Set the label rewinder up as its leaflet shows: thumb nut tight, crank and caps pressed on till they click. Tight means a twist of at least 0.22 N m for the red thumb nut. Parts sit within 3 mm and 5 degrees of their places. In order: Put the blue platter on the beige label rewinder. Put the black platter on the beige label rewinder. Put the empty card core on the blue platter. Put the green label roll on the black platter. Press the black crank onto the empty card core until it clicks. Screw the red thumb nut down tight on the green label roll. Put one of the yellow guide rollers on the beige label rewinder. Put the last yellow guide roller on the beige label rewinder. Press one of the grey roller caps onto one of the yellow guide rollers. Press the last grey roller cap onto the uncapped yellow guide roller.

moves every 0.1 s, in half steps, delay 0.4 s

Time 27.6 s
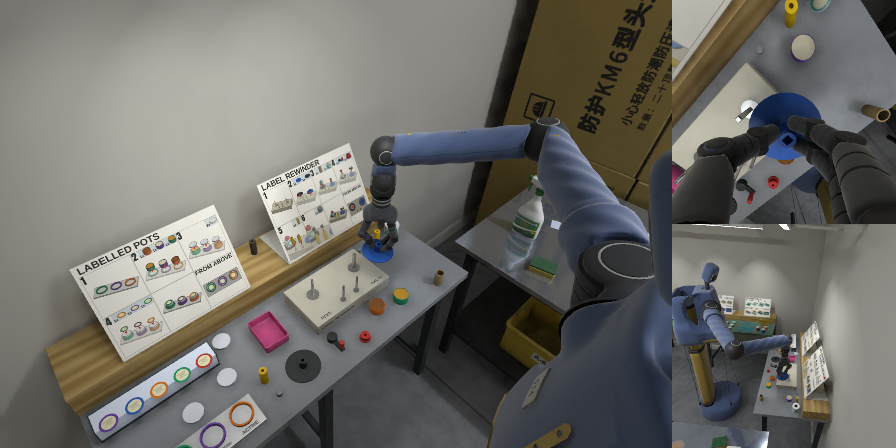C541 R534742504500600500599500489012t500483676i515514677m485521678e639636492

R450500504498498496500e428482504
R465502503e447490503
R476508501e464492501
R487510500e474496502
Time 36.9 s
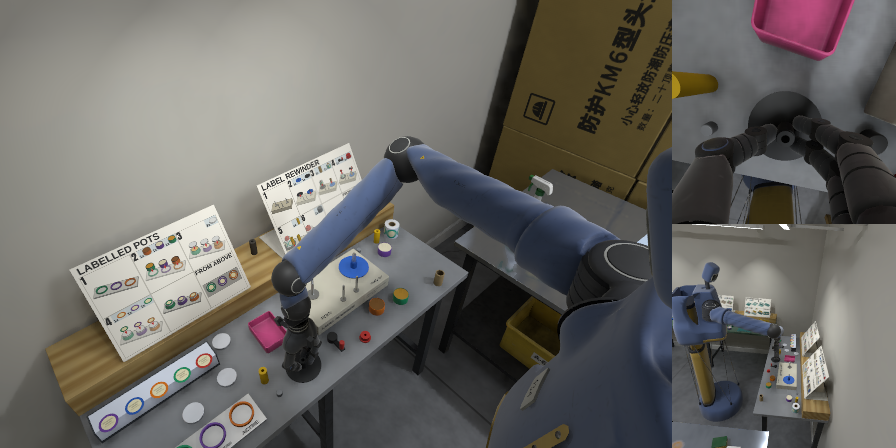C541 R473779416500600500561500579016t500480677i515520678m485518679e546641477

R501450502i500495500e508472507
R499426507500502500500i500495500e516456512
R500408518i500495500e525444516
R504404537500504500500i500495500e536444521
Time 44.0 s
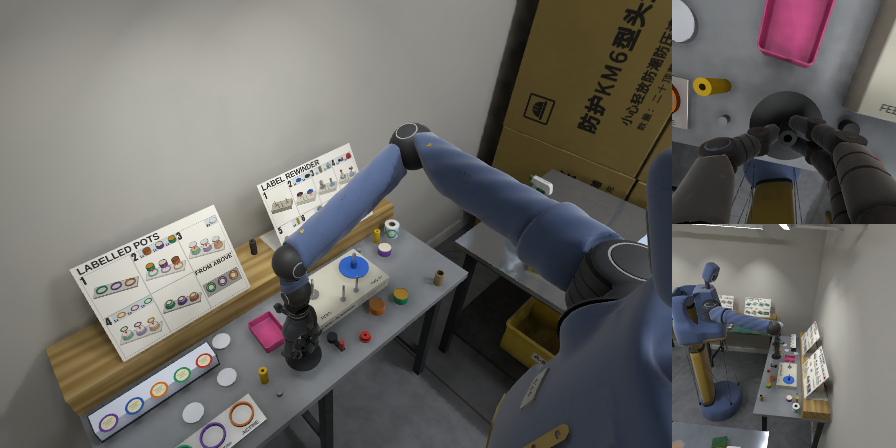C541 R473763419499600500563500578011t500484676i515516678m485519678e550631480

R505464599502504499500e544472515
R504474584e539486513
R503488566e524498507
R503500539
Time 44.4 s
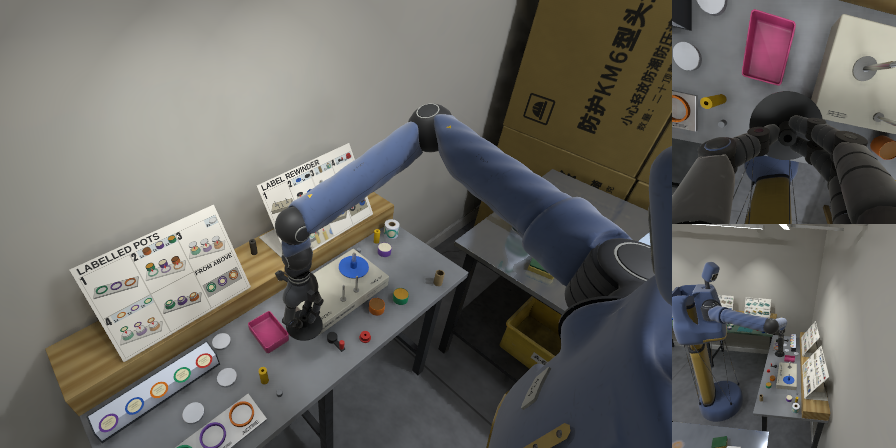C541 R474748435500600499565501576011t500484676i515516678m485519678e562622485

R501500515
hold
hold
hold
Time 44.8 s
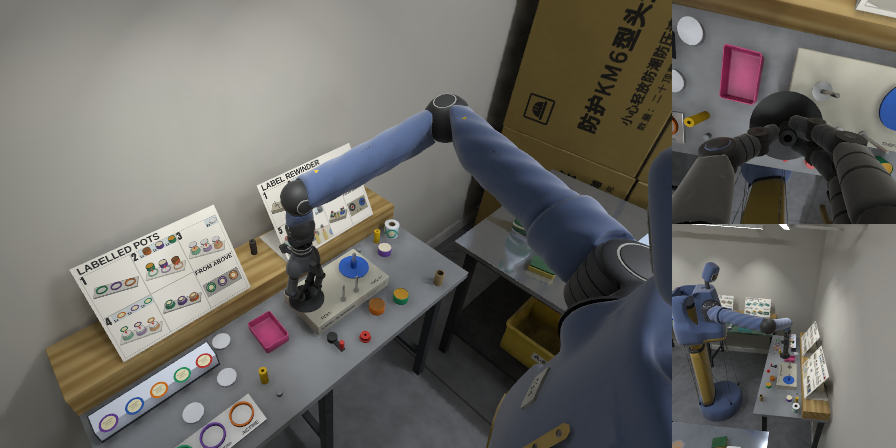C541 R475743454500600499566500575011t500484676i515516678m485519678e570618488

hold
R501496497
hold
hold
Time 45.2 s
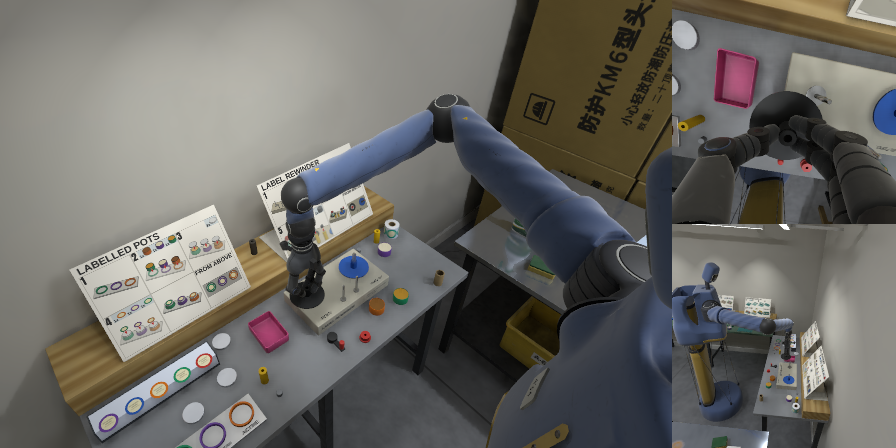C541 R475743456500600500566500575011t500484676i515516678m485519678e571618488

hold
R504496516
R506498537502500499500
R509498552
R509498554501500497500
R508498550
R505498540504502498500
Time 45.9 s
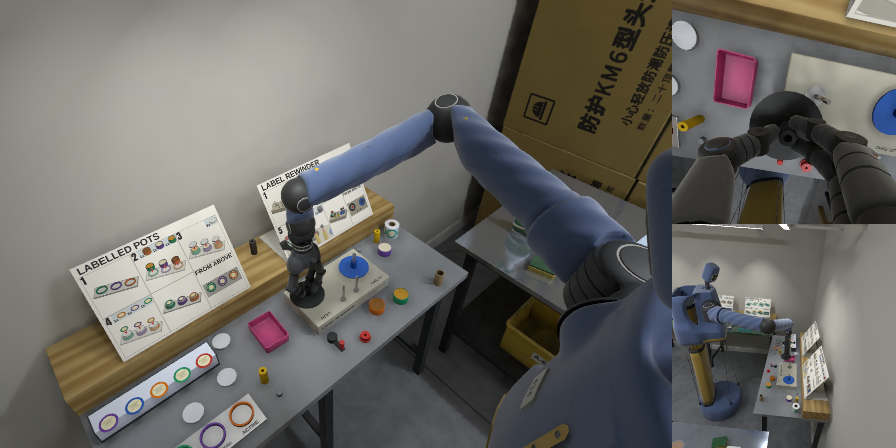C541 R475743457500600500566500575011t500484676i515516678m485519678e571618488

R506500528t500506498m500493497
R504504520
R503510510
R501514502e489506497
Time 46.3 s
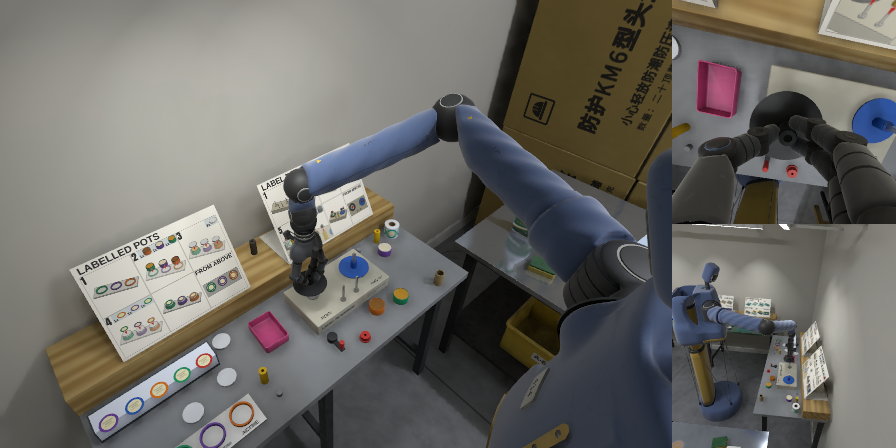C541 R477744469502600500566499575011t500484676i515516678m485519678e575618489

R501520497
R501526497
R501540497
R501550497
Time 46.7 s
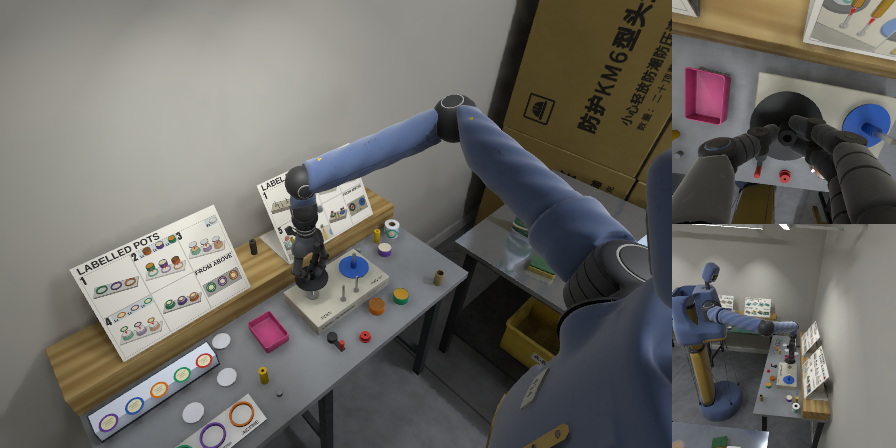C541 R478745475502600501567497574011t500483676i515515678m485518677e575619489

R503554496
R501548497
R501536497
R501522497
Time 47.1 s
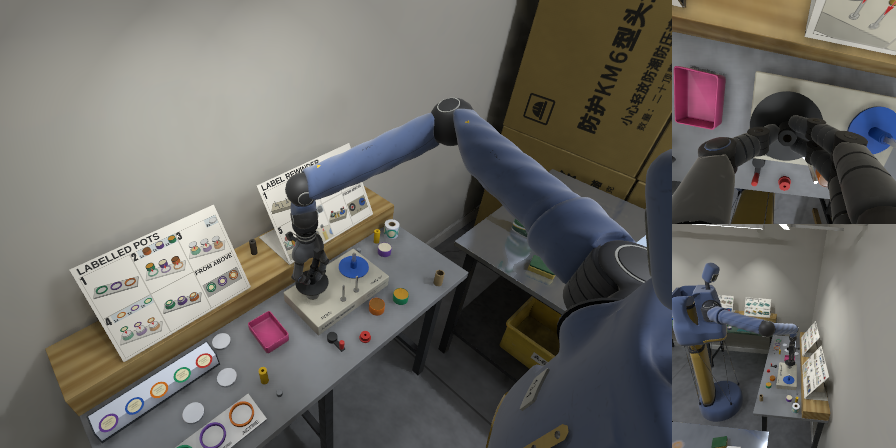C541 R478752475502600502567497574011t500483676i515515678m485518677e573622489

R501510497
Rt500505498i500497499m500494498
hold
hold
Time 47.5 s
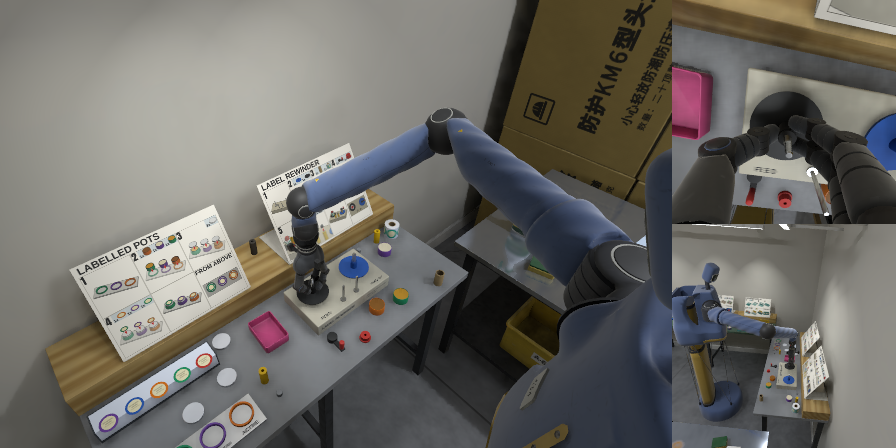C541 R478763475502600502567497574011t500483676i515515678m485518677e571628488

Rt500503499i500498499m500497499
Rt500501500i500499500m500499500
Rt500498500i500501500m500501500
Rt500497500i500503500m500503500
Rt500496500i500504500m500504500
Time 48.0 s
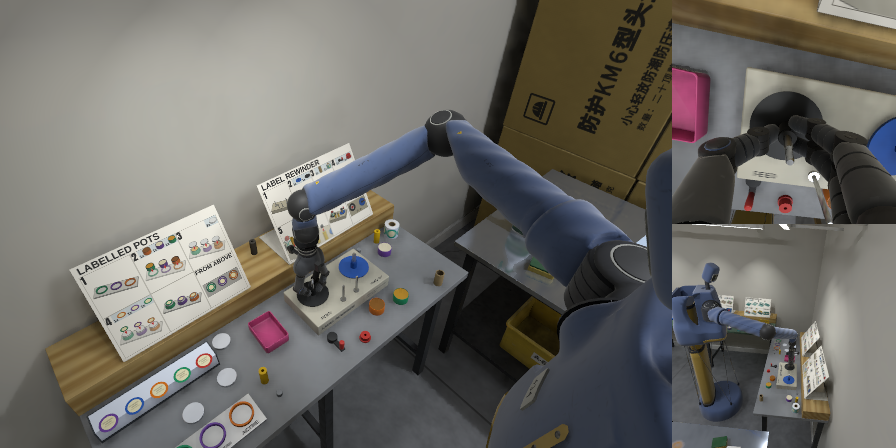C541 R478765475502600502567497574011t500483676i515515678m485518677e571629488

Rt500491500i500509500m500508500
Rt500484500i500516500m500516500
Rt500486500i500515500m500512500
Rt500491500m500507500
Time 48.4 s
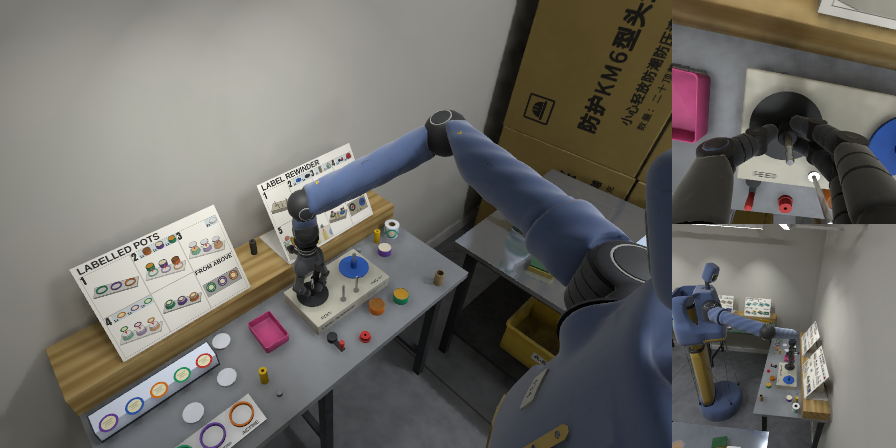C541 R478765475502600502567497574016t500481677i515517678m485521678e571628488

hold
hold
hold
hold
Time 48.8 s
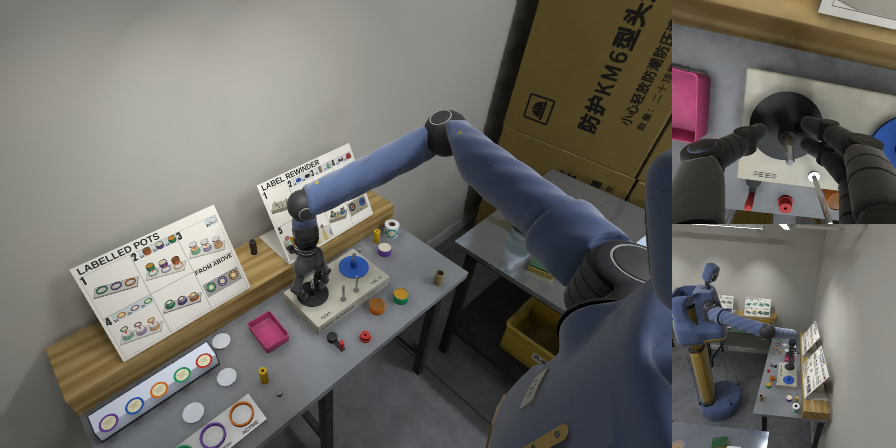C541 R478765475502600502567497574044t500467677i515531678m485534678e571628488

hold
R501496497
R501494497
R501482497
R501460497
R500432496501500502500
R500406496504504503500e522452507
R520406499507508505500
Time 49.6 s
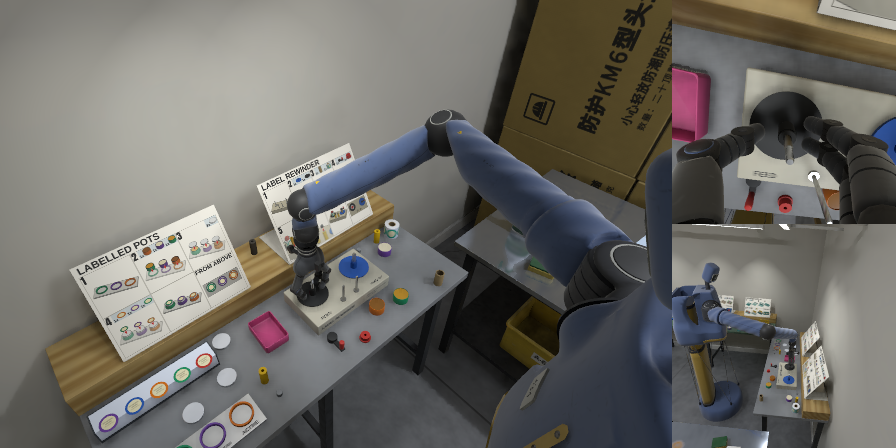C541 R478765475502600502567497574050t500463677i515535678m485535678e571628488

R552430504509512509500
R587464510510516510500
R606486516511516512500
R610502516513518511500
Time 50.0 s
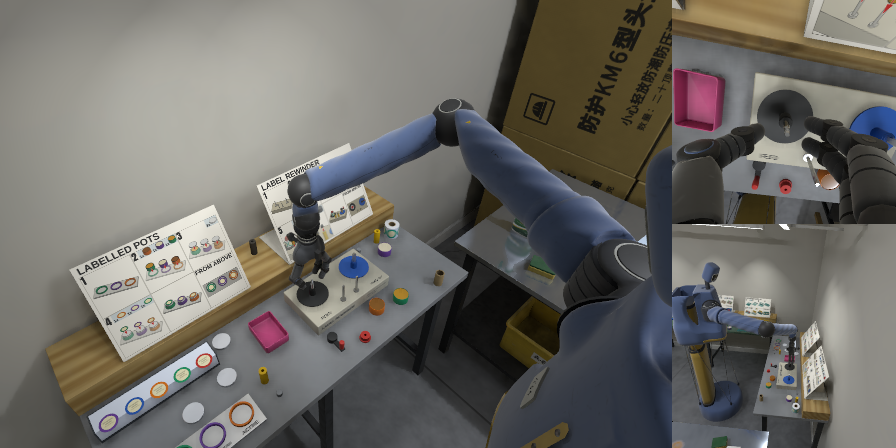C541 R478752475500600503568498574050t500463677i515535678m485535678e575621489

R610508514515518510500e619512507
R609510512517518511500e616514502
R609508512517518511500
R609506512517520511500
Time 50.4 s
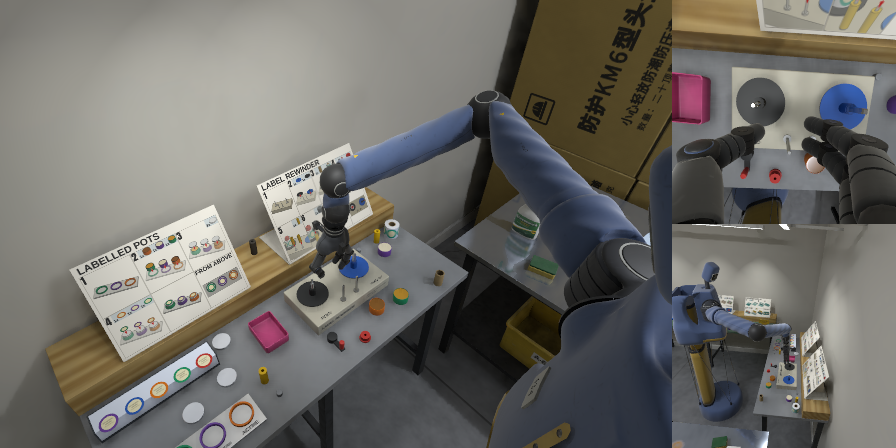C541 R497742478492599512576498565050t500463677i515535678m485535678e598618494

R614512514517520511500
R612510515519520510500
R611510513520520508500
R609510512520520508500
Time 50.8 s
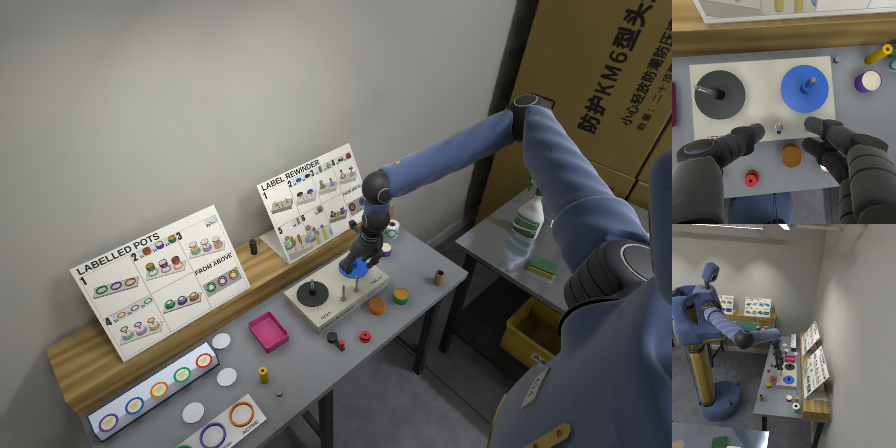C541 R517744481486596524584498555050t500463677i515535678m485535678e624621494

R609510512520518508500
R609510512519518506500
R610514514519518506500
R608522515519518506500
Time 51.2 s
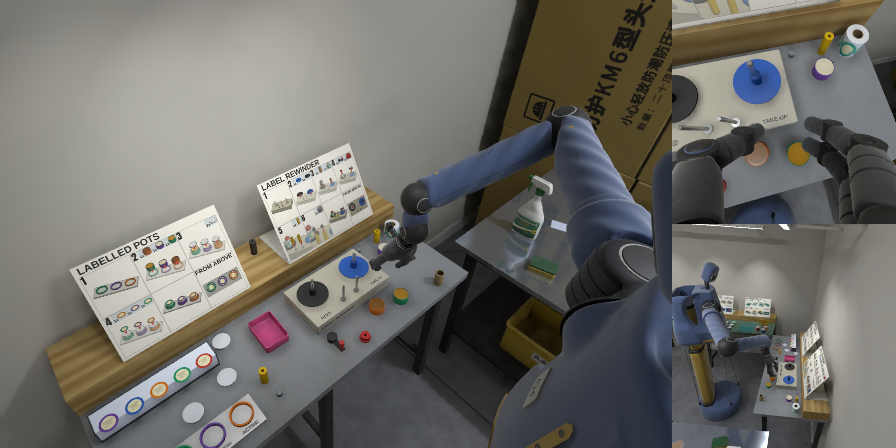C541 R541747485483591539591499541050t500463677i515535678m485535678e649627490

R607528513518516504500e610510444
R593532509515514503500
R574536508514510504500
R553534506508506502500
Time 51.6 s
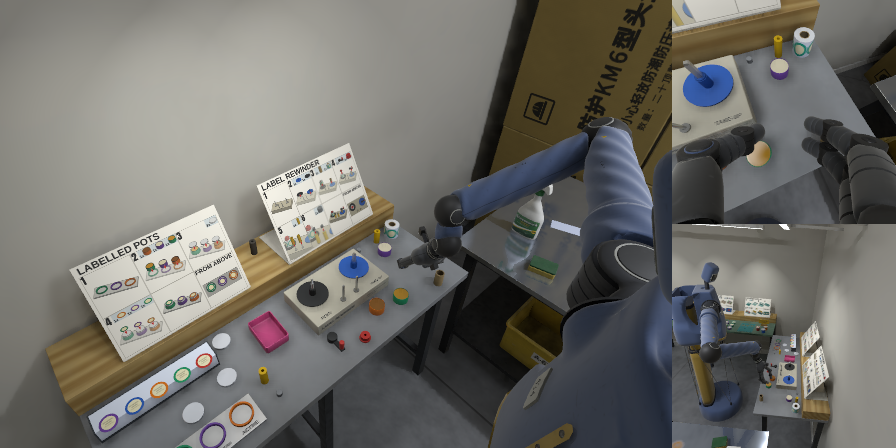C541 R568751490485582555596500526050t500463677i515535678m485535678e672631482

R533524503505504502500e534492479
R516514500e512488489
R509508500e509486495
R504504498e508492498
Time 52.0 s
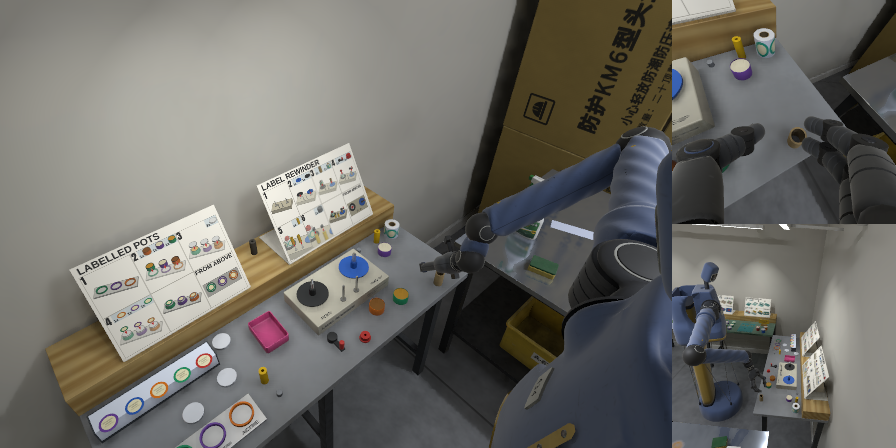C541 R586758493489577563598500517050t500463677i515535678m485535678e690632472

Re504496498
hold
hold
hold
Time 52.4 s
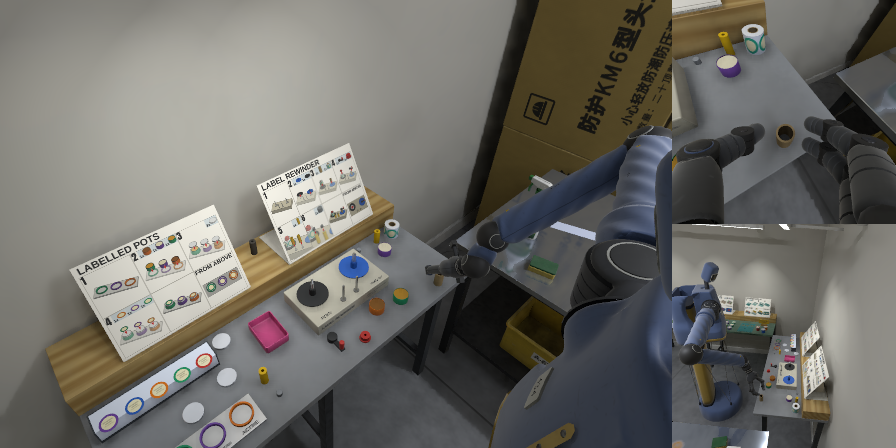C541 R591762494490575565599500515050t500463677i515535678m485536678e693630469

hold
hold
R498496496
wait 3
R503518501
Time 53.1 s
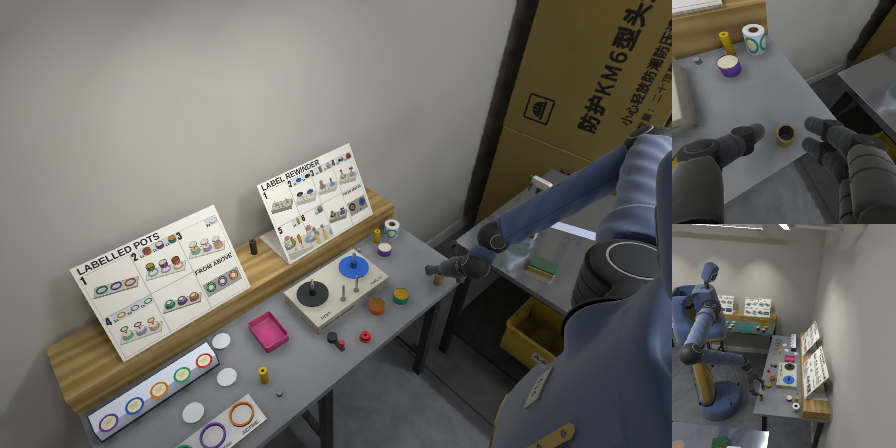C541 R591763494490575565599500515050t500463677i515535678m485536678e693630469

R503540505e470496520
R502548508e459496526
R502548508e461502525
R498536505e472506519
R499524503e481508510
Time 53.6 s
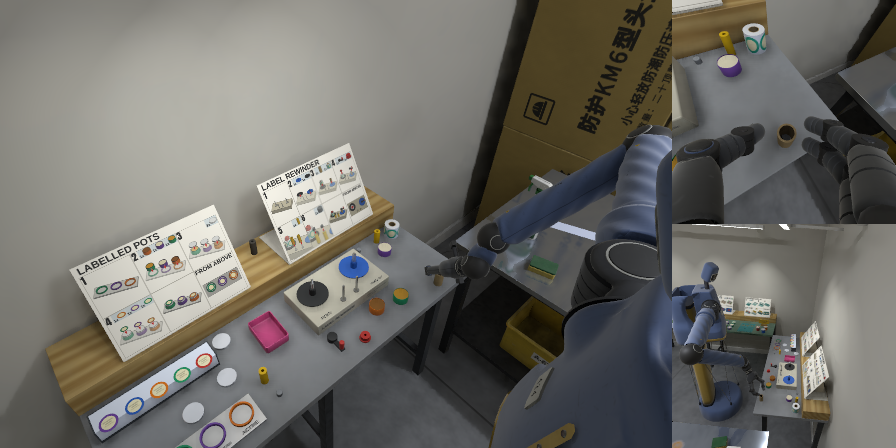C541 R591764494490575565599500515050t500463677i515535678m485536678e692630470

R500512500e489504508
R500506500e491502505
Re496500502
hold
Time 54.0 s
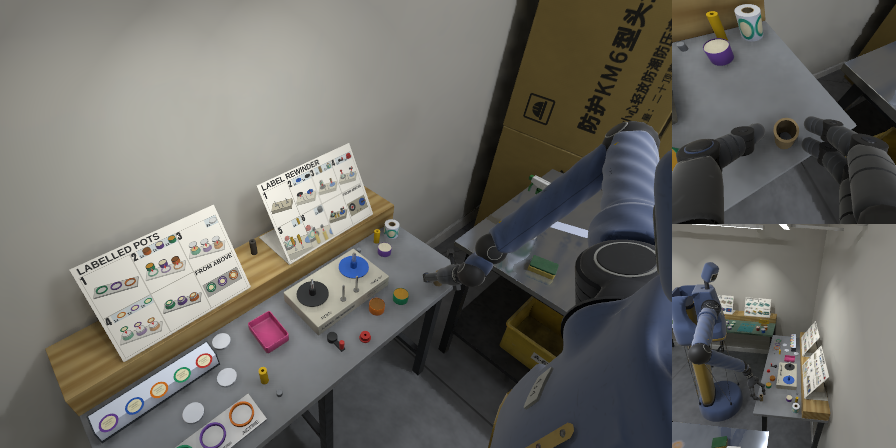C541 R591775496490575565599500515050t500463677i515535678m485536678e684630476

R501498497
hold
Rt500504500i500496500m500496500
Rt500505500i500495500m500495500
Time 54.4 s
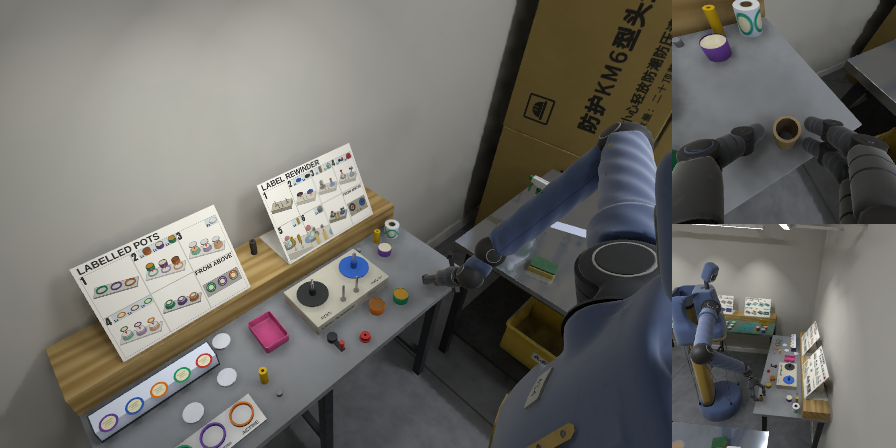C541 R591777497490575565599500515050t500463677i515535678m485536678e682631477

Rt500505500m500495500
Rt500505500i500495500m500495500
Rt500505500i500496500m500495500
Rt500505500i500495500m500495500
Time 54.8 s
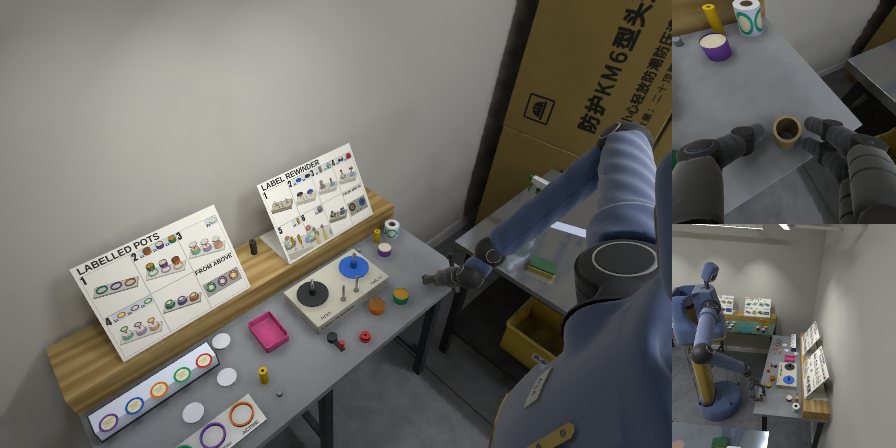C541 R591778497490575565599500515048t500464677i515535678m485535678e681631477

Rt500505500i500496500m500495500
Rt500505500i500496500m500495500
Rt500505500i500496500m500495500
Rt500500499i500496500m500501500
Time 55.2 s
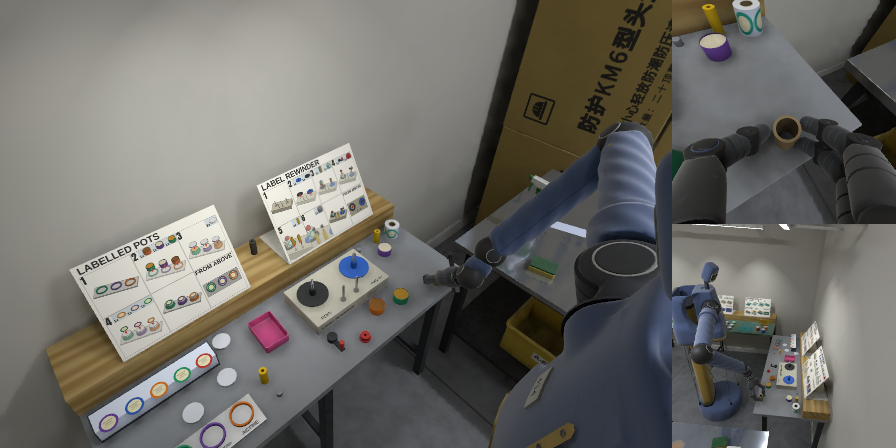C541 R591778497490575565599500515035t500471677i515529678m485528678e681631477

R501496497t500502499i500499500m500499499
R501490497t500505498i500498499m500496499
R499480498t500507498m500495499
R499462498i500497499
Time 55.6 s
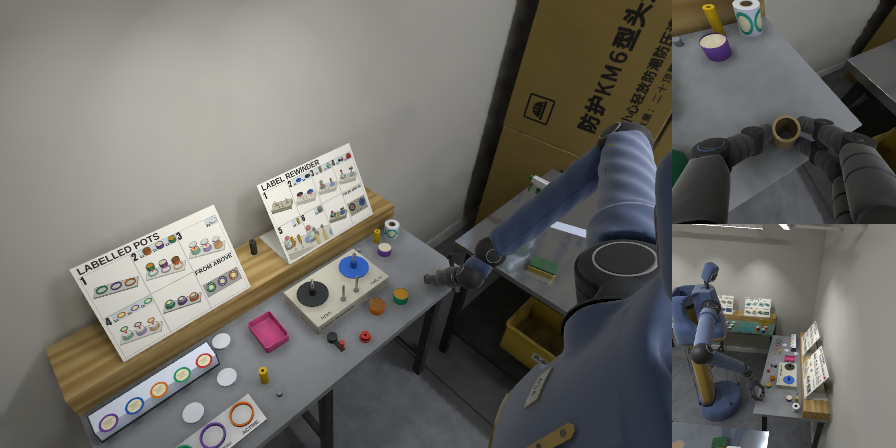C541 R591777497490575565599500515026t500475677i515524678m485524678e681631477

R495444498500498500500
R486420499500494500500t500505499
R475406500497490499500
R450416504497488499500
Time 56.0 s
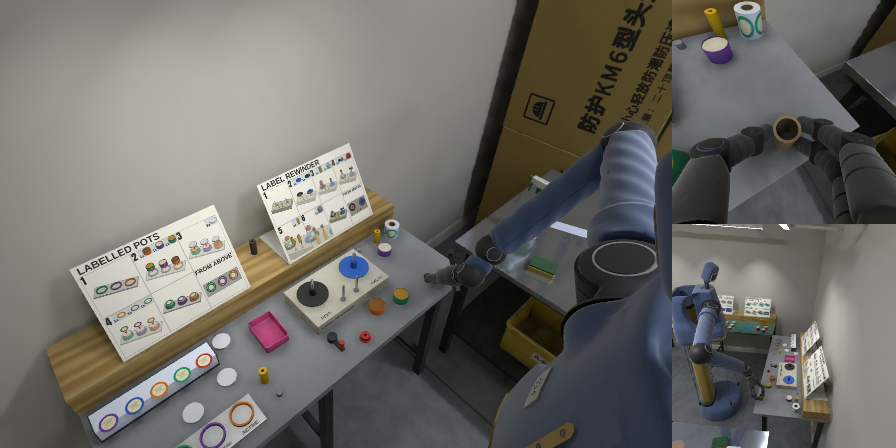C541 R591775497490575565599500515025t500476676i515524678m485524678e683630476

R422432507497486499500
R404450510496484497500
R397462512496484497500
R394470509496484497500
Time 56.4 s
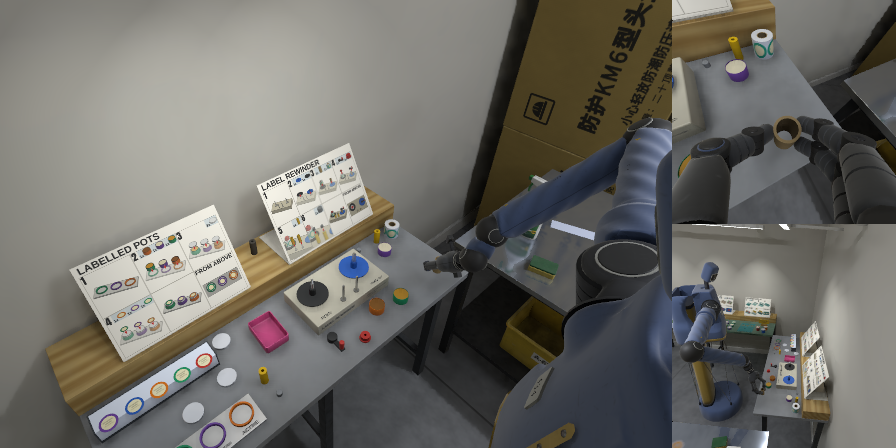C541 R587758497486576564598500521025t500477677i515524678m485524678e692626471

R395472506496484497500
R396474508497484499500
R396474508497484499500
R396476508497484499500
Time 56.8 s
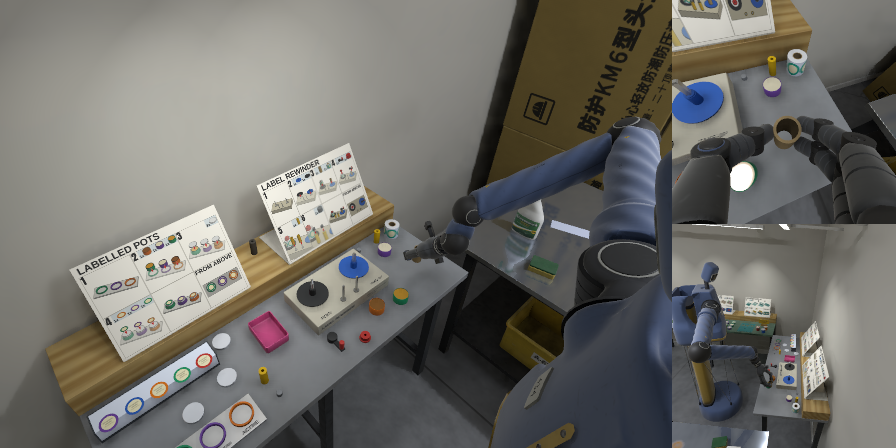C541 R566748500479577560594500533025t500477677i515524678m485524678e684628476

R396480508497484499500
R397482507497484499500e427504525
R406486507499488498500e426502523
R411486507499490498500
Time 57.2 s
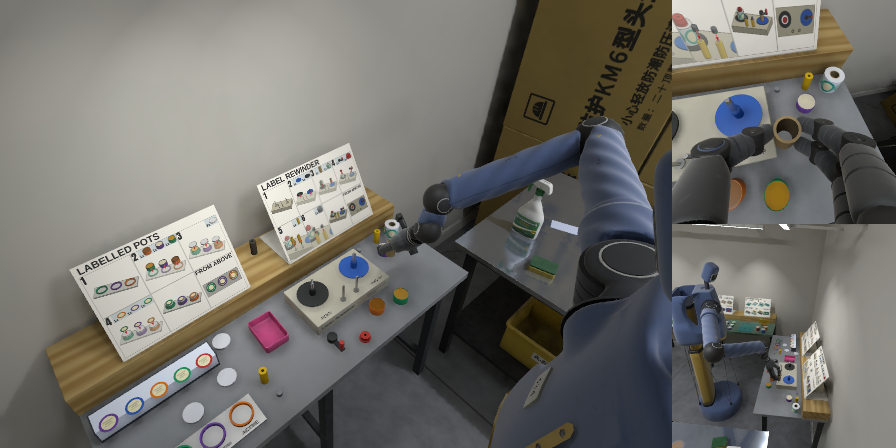C541 R543744502473579555589500545025t500477677i515524678m485524678e668631484

R436496503
R474504498
hold
hold
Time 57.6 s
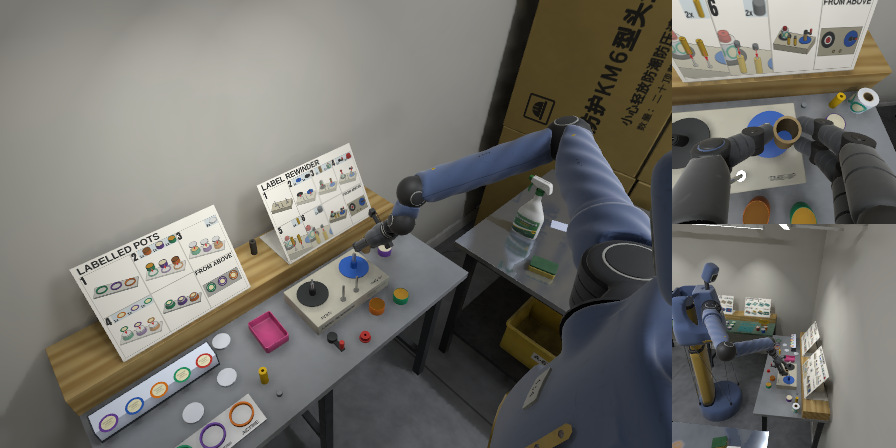C541 R521741504468580551584500554025t500477677i515524678m485524678e652634489

hold
hold
hold
hold
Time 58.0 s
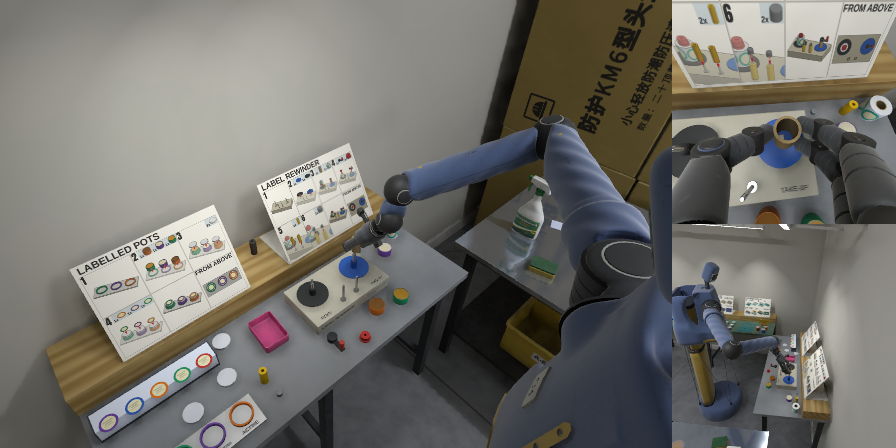C541 R516742505469581550584499554025t500477677i515524678m485524678e644634491

hold
hold
hold
hold
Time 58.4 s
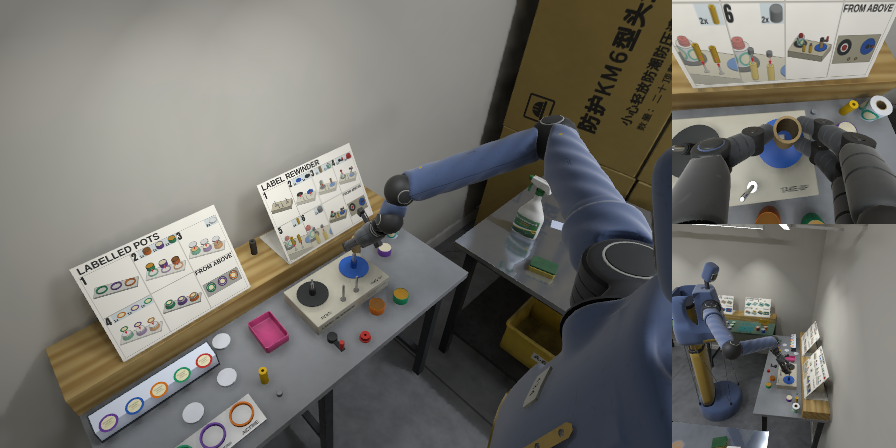C541 R516742504469581550584499554025t500477677i515524678m485524678e643634491

R496508497506498503500
R494520497511498503500
R495526496510500502500
R498530496
R500534496
R503534496
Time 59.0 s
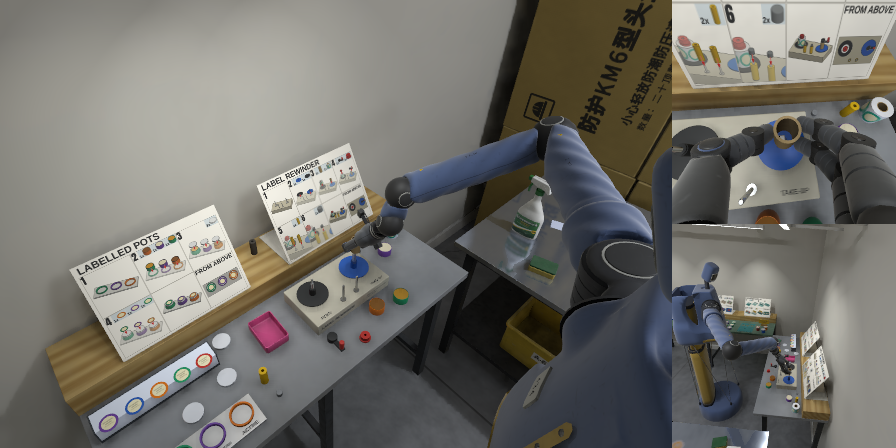C541 R516743505468580551584499555025t500477677i515524678m485524678e644634491

R503526496
R501518497
R500514496
R500514496
